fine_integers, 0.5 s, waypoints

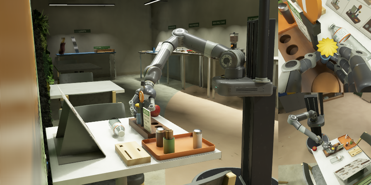R 595 264 815, 24 68 -69, 95 -31 2, 22, tips 0 -22 176, 30 16 177, 0 23 179, -30 17 177. Base. Camera 482 1778 1214, 7 -98 -18, -100 -7 -3
59531,26395,81472,-20539,-14964,-8926,2179,0,-2177,17551,3034,1615,17732,0,2332,17852,-3034,1668,17703,0,0,0

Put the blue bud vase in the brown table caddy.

59508,26354,81387,-20566,-14963,-8913,2919,0,-2648,17576,3034,2024,17732,0,2731,17870,-3034,2084,17703,-8,2,-5
